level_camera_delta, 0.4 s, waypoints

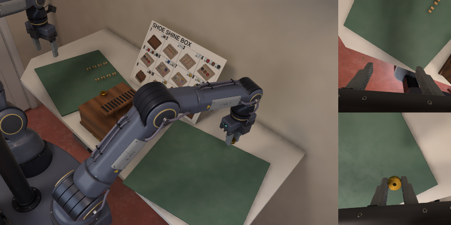R 264 784 658, 1 100 0, 86 -1 52, 24. L -464 705 1033, 0 100 0, 90 0 -45, 80. Base. Camera 1825, 4 71 70, 100 -5 0

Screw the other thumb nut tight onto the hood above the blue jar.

R428480522499438500476 L500500500 B500500500
